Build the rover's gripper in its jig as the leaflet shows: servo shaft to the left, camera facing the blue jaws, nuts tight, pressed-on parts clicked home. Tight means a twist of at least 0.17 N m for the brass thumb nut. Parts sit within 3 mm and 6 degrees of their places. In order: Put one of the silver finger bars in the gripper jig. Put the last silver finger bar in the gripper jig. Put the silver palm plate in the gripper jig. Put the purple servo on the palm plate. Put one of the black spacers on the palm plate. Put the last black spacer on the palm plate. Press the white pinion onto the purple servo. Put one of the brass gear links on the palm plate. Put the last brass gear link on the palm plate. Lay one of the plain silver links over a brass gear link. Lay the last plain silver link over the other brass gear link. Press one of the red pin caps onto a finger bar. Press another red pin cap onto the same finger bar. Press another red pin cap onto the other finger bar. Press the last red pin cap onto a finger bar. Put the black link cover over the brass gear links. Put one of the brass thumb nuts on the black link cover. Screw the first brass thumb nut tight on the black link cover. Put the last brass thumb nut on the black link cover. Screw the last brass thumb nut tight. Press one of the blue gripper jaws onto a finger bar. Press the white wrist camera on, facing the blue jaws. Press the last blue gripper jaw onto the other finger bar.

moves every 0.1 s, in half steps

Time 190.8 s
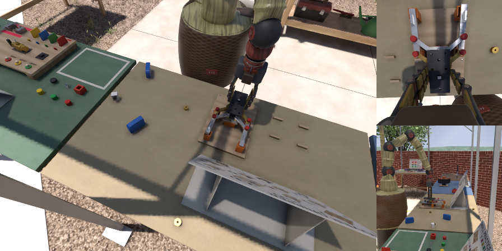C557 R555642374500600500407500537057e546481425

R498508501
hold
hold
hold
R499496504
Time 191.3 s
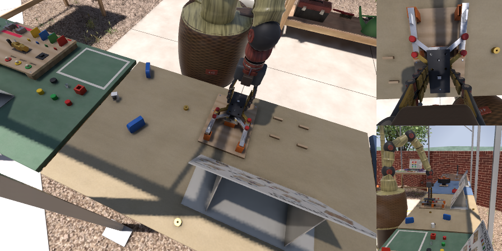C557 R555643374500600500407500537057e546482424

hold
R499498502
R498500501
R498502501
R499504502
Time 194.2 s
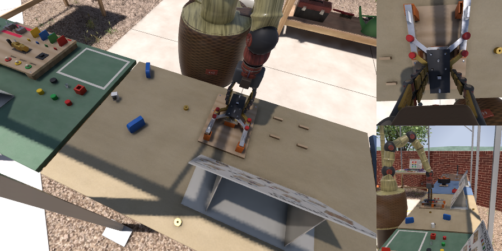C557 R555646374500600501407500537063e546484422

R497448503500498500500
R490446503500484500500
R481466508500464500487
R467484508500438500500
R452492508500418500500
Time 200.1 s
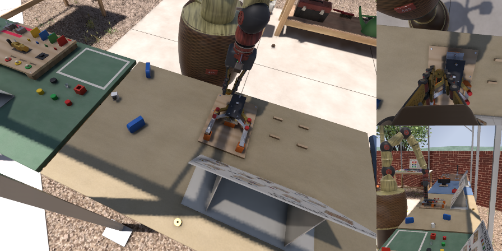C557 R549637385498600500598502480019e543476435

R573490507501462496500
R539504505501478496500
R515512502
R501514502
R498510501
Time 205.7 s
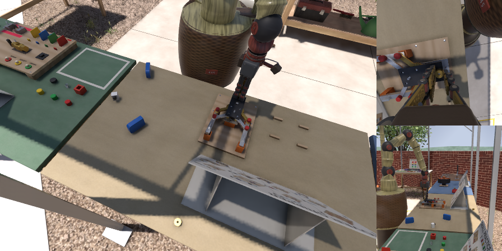C557 R560644385500600500559500580019e549480429

R499498502500618500510
R499498502500578500507
hold
hold
hold
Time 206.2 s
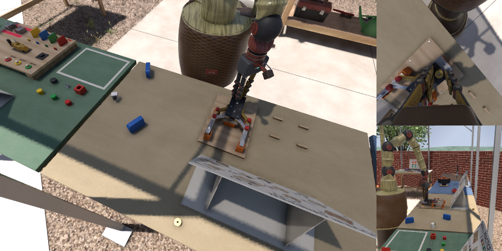C557 R560644385500600500589500546029e549480429

hold
hold
hold
R498496501500452500500
R498496501500402500500
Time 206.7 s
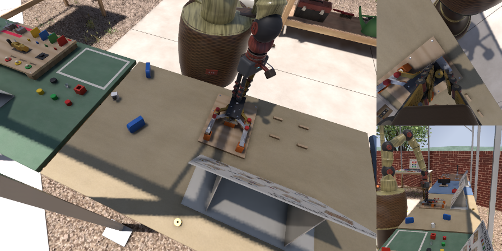C557 R560644385500600500577500564026e549480429

R499496502500376500500
R497498503500374500500
R497498503500372500500
R496498501500372500500
R498496501500374500500
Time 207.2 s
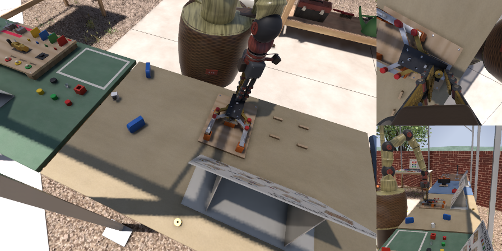C557 R559644385500600500476500597027e549480429

R498496501500374500500
R499496502500374500500
R499496502500374500500
R498496501500374500500
R498496501500372500500
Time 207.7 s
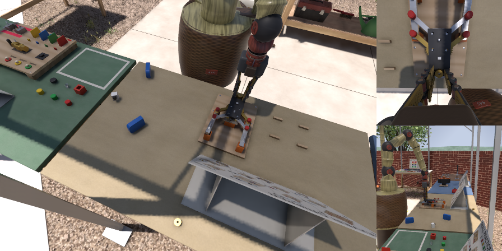C557 R559644385500600500402500522027e549480429

R498498501500372500500
R499498502500374500500
R499498502500374500500
R499496502500374500500
R498496501500374500500
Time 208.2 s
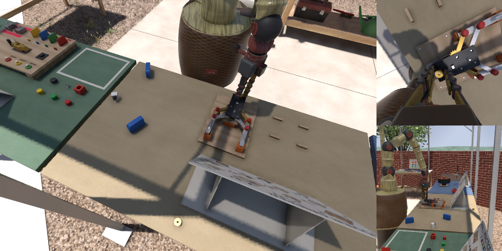C557 R560644385500600500438500422027e549480429

R500496500498374501500
R501496502498374501500
R499496504500372500500
R499496502500372500500
R499498502500382500487
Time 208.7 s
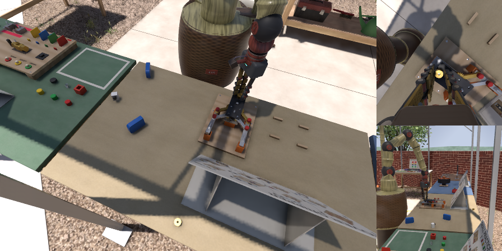C557 R560644385500600500543500410027e549480429

R499498502500424500500
R499498502500468500500
hold
hold
R497496503
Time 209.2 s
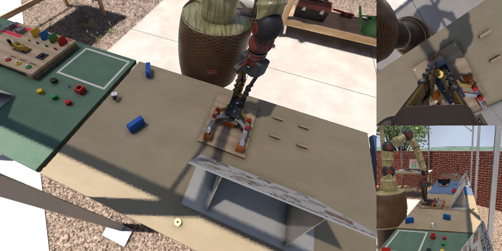C557 R560644385500600500563500422021e549480429

hold
hold
hold
R499496502500500500492
R499496502500508500500
R498496501500550500500
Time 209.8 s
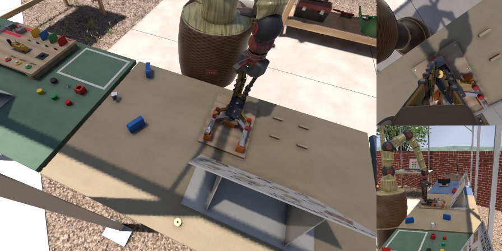C557 R560644385500600500559500419020e549480429

R498496501500596500500
R498496501500622500500
R498496501500626500500
R498496501500626500500
R496496501500626500500
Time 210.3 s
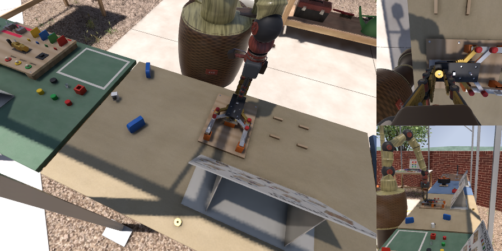C557 R560644385500600500458500409020e549480429

R496496501500626500500
R496496501499626498500
R497496503499628498500
R497496503500628500500
R497496503500626500500
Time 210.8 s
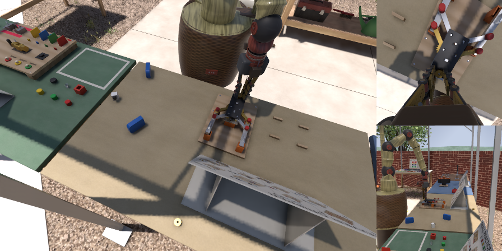C557 R559644385500600500400500497020e549480429

R499496502500626500500
R499496502500626500500
R499496502500626500500
R497496503500628500500
R499496502500628500500
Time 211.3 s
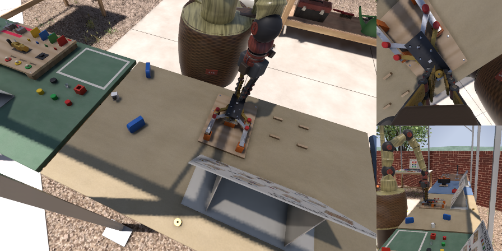C557 R559644385500600500454500589020e549480429

R499496502500626500500
R499496504500626500500
R499496504499626498500
R499496502499626498500
R499496502500628500500
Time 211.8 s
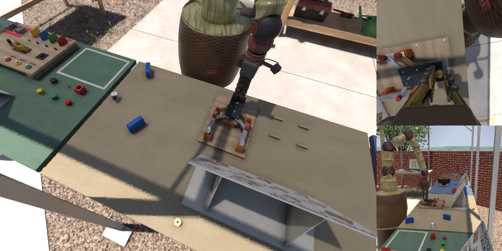C557 R560644385500600500559500581020e549480429

R499496502500620500510
R499496502500578500506
hold
hold
R499496502500500500500
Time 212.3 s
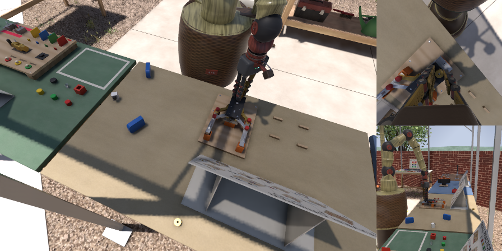C557 R560644385500600500589500546026e549480429

hold
hold
hold
R499498502500450500500
R499498502500400500500
R496496501500374500500
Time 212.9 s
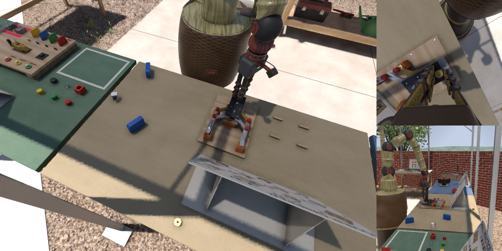C557 R560644385500600500569500572026e549480429

R496496501500374500500
R496496501500374500500
R499498502500374500500
R499498502500374500500
R499498502500374500500
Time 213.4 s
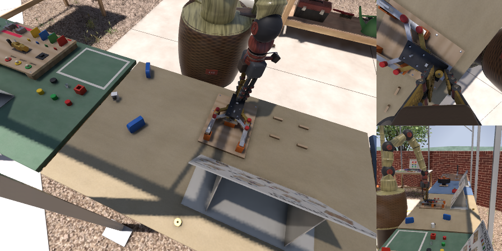C557 R560644385500600500466500594026e549480429

R498496501500374500500
R498496501500374500500
R498496501500372500500
R499498502500372500500
R499498502500374500500
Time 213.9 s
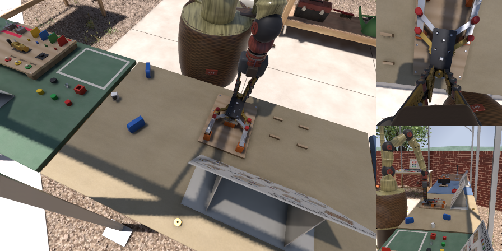C557 R560644385500600500402500521026e549480429

R499498502500374500500
R498496501500374500500
R498496501500374500500
R499496502500374500500
R499498502500372500500
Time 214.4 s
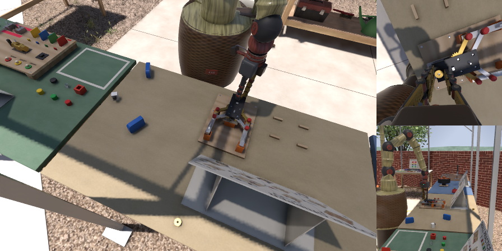C557 R560644385500600500447500415026e549480429

R499498502498372501500
R499498502498374501500
R499496502500374500500
R499496502500382500488
R499496502500424500500
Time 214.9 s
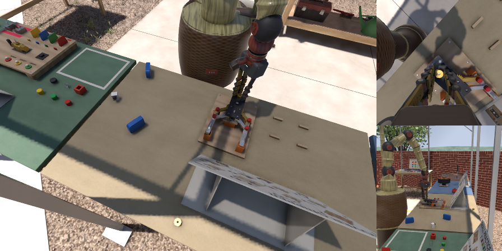C557 R560644385500600500551500414026e549480429

R499496502500468500500
R499496502
hold
hold
hold
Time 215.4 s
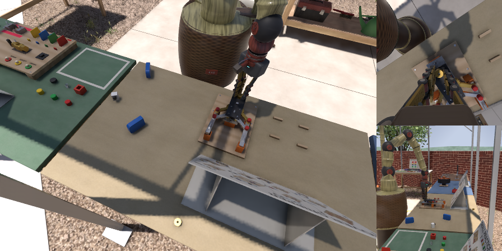C557 R560644385500600500563500422020e549480429

hold
R499498502500508500492
R499498502500550500500
R499498502500596500500
R498498501500622500500
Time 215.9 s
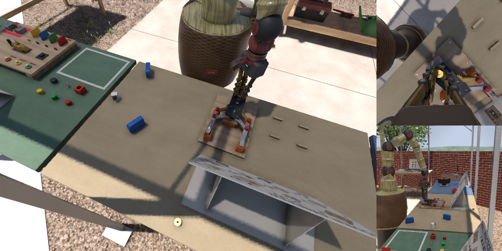C557 R560644385500600500534500406020e549480429

R498498501500626500500
R496498501499626498500
R497498503499626498500
R497498503500626500500
R497498503500626500500
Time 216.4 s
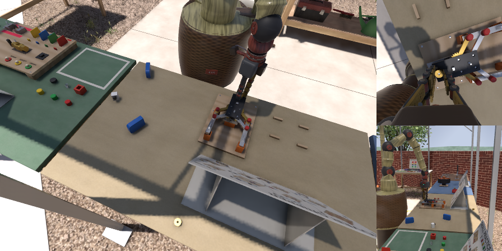C557 R560644385500600500431500428020e549480429

R497498503500628500500
R499498502500628500500
R499498502500626500500
R499498502499626498500
R497498503499626498500
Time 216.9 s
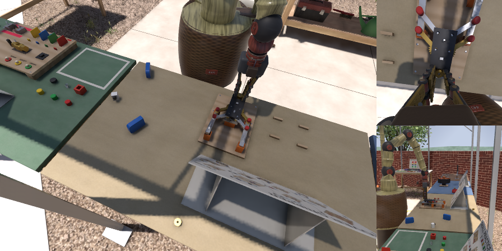C557 R560644385500600500405500530020e549480429

R497498503499626498500
R499498502500628500500
R499498502500628500500
R499498502500626500500
R499498502499626498500
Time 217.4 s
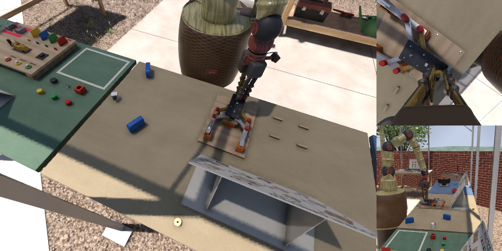C557 R560644385500600500485500599020e549480429

R499498502499626498500
R499498502500628500500
R499498502500626500500
R499498502500618500510
R499498502500578500506
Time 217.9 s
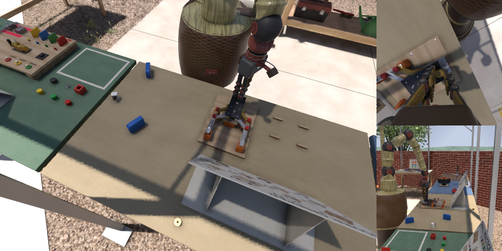C557 R560644385500600500575500566020e549480429

R499498502500532500500
hold
hold
hold
hold
hold
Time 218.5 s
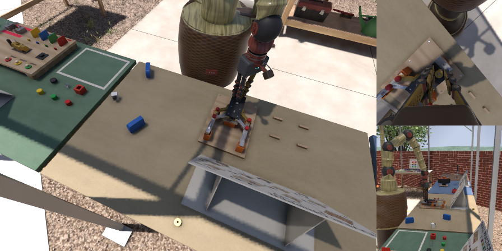C557 R560644385500600500589500546026e549480429

R496496501500452500500
R496496501500406500500
R496496501500382500500
R499498502498380501500
R499498502500378500500
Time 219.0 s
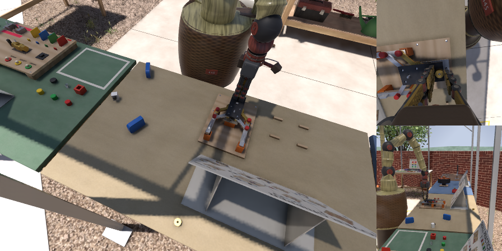C557 R559644385500600500535500594026e549480429

R499498502500378500500
R498496501500378500500
R496496501500378500500
R496496501500380500500
R498498501500380500500
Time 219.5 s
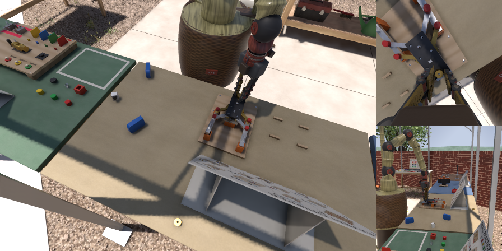C557 R559644385500600500442500582026e549480429

R499498502500380500500
R499498502500378500500
R499496502500378500500
R498496501500378500500
R498496501500380500500
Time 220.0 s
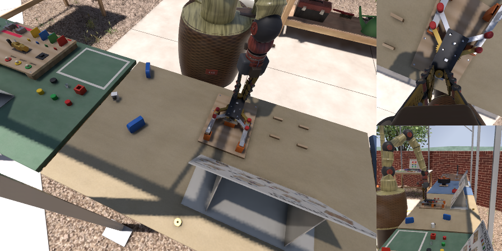C557 R559644385500600500402500478026e549480428

R499498502500380500500
R501498502500378500500
R501498502498378501500
R499496502498380501500
R499496502500380500500
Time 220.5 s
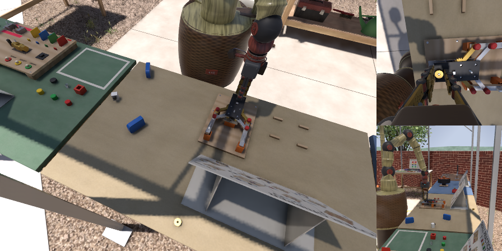C557 R560644385500600500471500404026e549480429

R499496502500378500500
R499498502500378500500
R497498503500378500500
R499496502500380500500
R499496502498380501500
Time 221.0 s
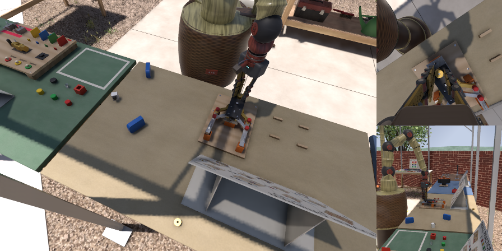C557 R560644385500600501570500429026e549480428

R499496502498386501484
R497498505500426500500
R499498502500470500500
hold
hold
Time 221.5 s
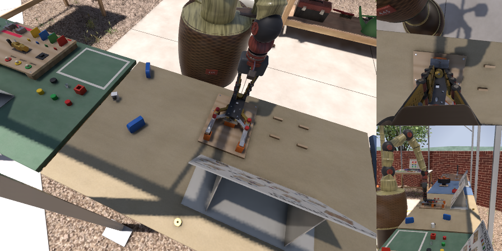C557 R560644385500600500597500476023e549480429

hold
hold
hold
hold
hold
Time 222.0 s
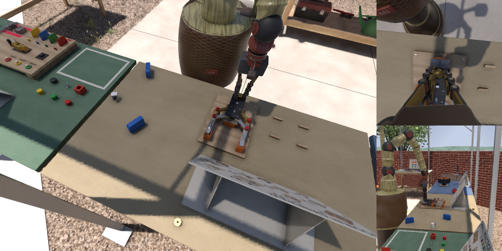C557 R560644385500600500597500475020e549480429

R499496502500508500500
R499496502500550500500
R498496501500596500500
R498496501499620498500
R498496501499626498500
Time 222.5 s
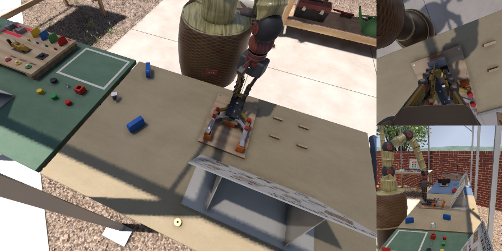C557 R560644385500600500577500436019e549480429

R498496501499626498500
R498496501500628500500
R498496501500628500500
R498496501499626498500
R497496503499626498500
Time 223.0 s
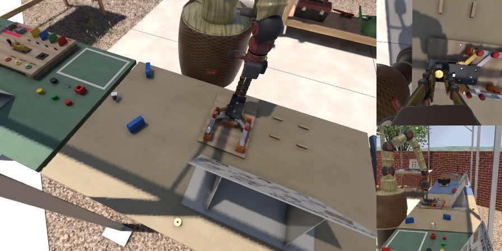C557 R560644385500600500466500406019e549480428

R497496503499628498500
R497496503500628500500
R497496503500626500500
R497496503500626500500
R497496503500626500500
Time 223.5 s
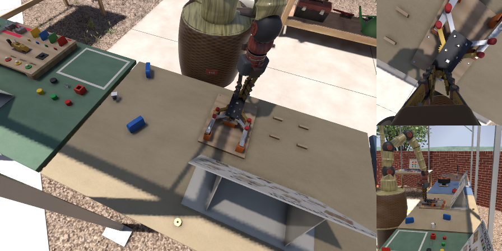C557 R559644385500600500401500489019e549480428

R499496502500626500500
R499496502500628500500
R499496502500628500500
R499496502500628500500
R497496503499628498500
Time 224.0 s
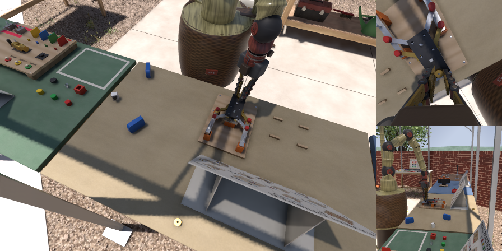C557 R560644385500600500446500584020e549480428

R497496503500628500500
R497496503500628500500
R497496503500630500500
R499496502498630501500
R497496503498622501500
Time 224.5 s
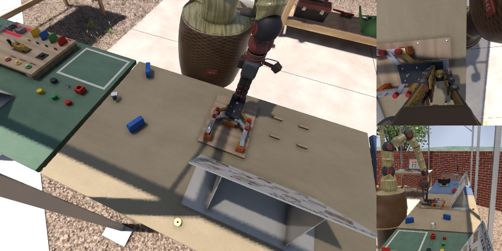C557 R560644385500600500552500586021e549480428

R497496505500584500500
R499496502500540500500
R497498503500512500500
R497498503500504500500
hold
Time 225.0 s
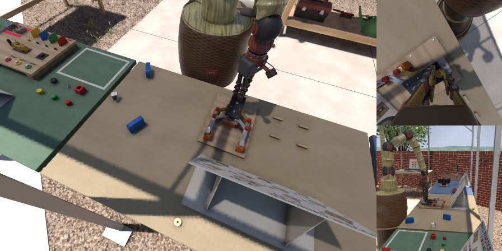C557 R560644385500600500580500560019e549480429

hold
R497496503500502500510
R497496503500502500506
hold
hold
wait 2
